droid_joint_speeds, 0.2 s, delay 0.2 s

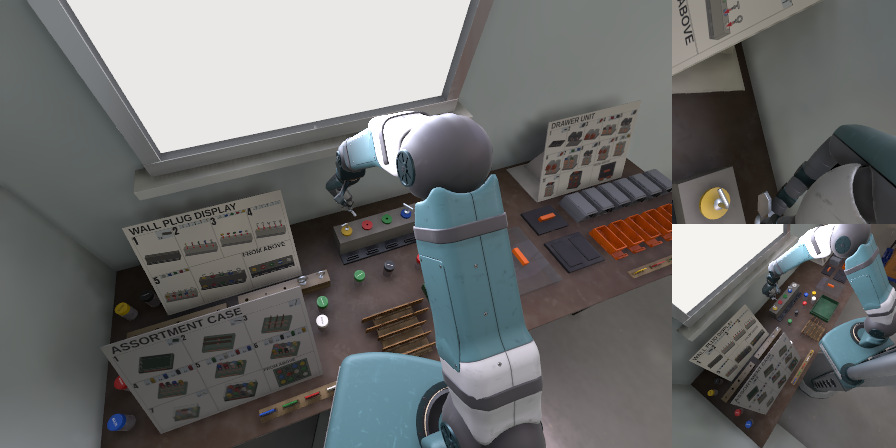R joints -29 42 93 25 -35, 565 275 216, 0 -40 -92, 49 80 -35, 0, tips 15 38 124, 16 56 126, 7 45 65. Torso joints 768. Base. Camera 11 189 910, 56 12 -82, 21 -98 0

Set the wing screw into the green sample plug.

[0.30, -0.04, 0.29, -0.62, 0.87, 1.00, 0.000, 0.000, 0.000, 0.000, 0.000, 0.000, 0.000, 0.000, 0.000, 0.000, 0.000, 0.000, 0.00]
